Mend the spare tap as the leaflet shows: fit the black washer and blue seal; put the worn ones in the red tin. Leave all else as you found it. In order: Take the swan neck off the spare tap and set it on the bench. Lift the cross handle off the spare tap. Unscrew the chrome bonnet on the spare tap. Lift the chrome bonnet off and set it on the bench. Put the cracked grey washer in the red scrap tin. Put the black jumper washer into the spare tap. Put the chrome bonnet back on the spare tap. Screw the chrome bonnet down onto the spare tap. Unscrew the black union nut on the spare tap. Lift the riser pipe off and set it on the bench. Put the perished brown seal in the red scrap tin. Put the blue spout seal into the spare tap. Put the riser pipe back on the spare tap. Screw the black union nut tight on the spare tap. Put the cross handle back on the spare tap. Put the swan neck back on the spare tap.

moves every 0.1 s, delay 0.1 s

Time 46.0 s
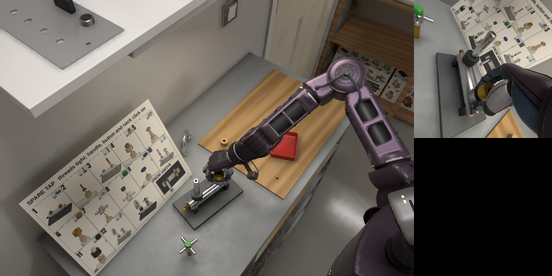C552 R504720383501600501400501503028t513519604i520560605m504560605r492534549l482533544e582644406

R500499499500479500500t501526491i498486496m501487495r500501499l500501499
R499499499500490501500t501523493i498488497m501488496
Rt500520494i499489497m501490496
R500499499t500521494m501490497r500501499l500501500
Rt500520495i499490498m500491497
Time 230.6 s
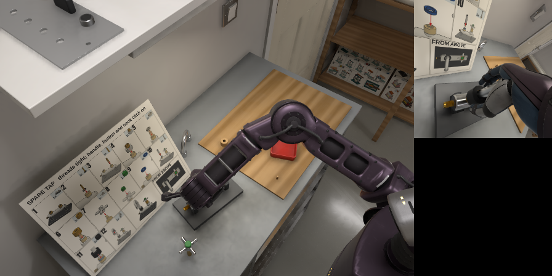C552 R490718370500600499514501599041t513513604i520566605m505566605r492533555l482533550e542640370

R500498498
hold
R501500499501500500500
hold
hold
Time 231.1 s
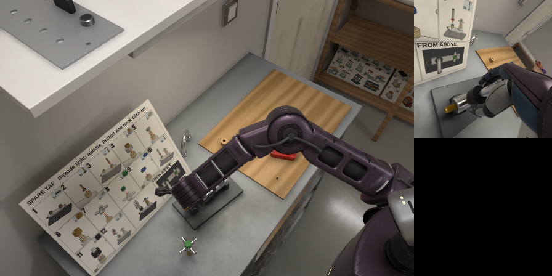C552 R490717370500600499526501597041t513513604i520566605m505566605r492534555l482533550e539639364

R500499499500498500500t500509500i500490500m500490500
R500499500500497500500t500504500i500498500m500498500
R501499500500496500500t501514498i499494499m500494498r500500498l500500499
R501499499500493500500t500499500i500494500m500494500r500500501l500500501e503500508
R501500500500475499500i500495500m500496500r500500501l500500501e512501525
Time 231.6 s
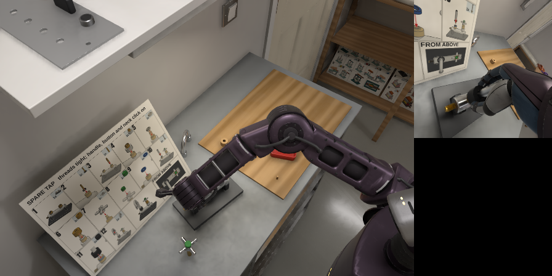C552 R490717370500600499521501598030t513518604i520561605m505561605r492534554l482533550e540639364

R501500500500455500500t499507499i500497499m500498499l501500500e521497536
R500500499499445501500t500521495i499494498m500495497r500500498l500500498
R501499498499443500500t502531490i498489497m500490496l501500498e531500542
R501499499500443500500t502530489i498488497m500489496r500500497l501500498e536519553
R501499500500444501500t502529489i498485495m500486495l501500498e538525551
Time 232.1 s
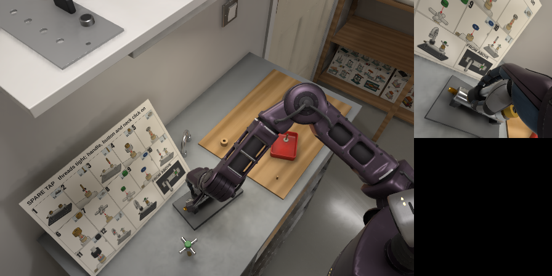C552 R489717370502600500440501580027t514520604i520560605m505560605r492534554l483533549e550638381

R501499501500444501500t501528490r500500498l500500498
R501500500500445500500i499484496r500500498l500500498
R501500499500452500500r500500498l500500498
R501499499499461500500
R500499499499466500500r500500498l500500498
